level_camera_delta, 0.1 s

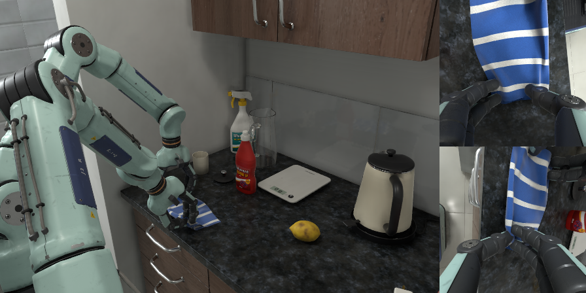R -125 671 950, 35 86 38, 62 -51 59, 0, tips 0 -11 176, 15 5 179, -15 5 178. L -177 681 1122, -1 100 -1, -87 -2 -50, 45, tips 0 34 176, 15 -34 178, -15 -33 178. Camera 1545, -2 42 91, 100 4 0

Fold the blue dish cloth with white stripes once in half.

Rt500509497i500492496m500492496 L497500499500500500517t500510500i500491500m500490500
